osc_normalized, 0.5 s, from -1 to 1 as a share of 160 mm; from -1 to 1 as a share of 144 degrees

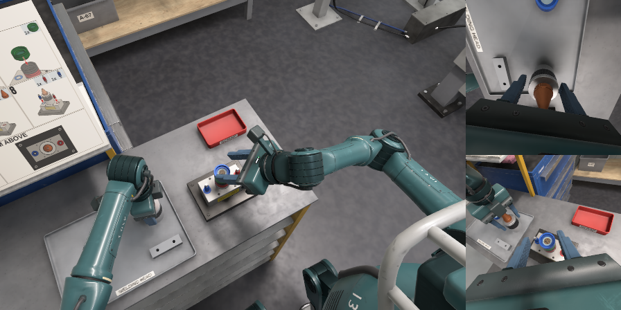R 479 77 168, 62 45 -64, 58 -82 -1, 54. L 523 275 61, 0 0 -100, 96 -27 0, 66. Base. Camera 190 246 845, 40 -25 -88, -50 -87 2

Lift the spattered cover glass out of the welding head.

[0.086, 0.041, -0.221, 0.000, 0.000, 0.000, 0.02, 0.011, 0.088, 0.414, 0.043, -0.067, -0.084, -0.21, 0.000, 0.000, 0.000]
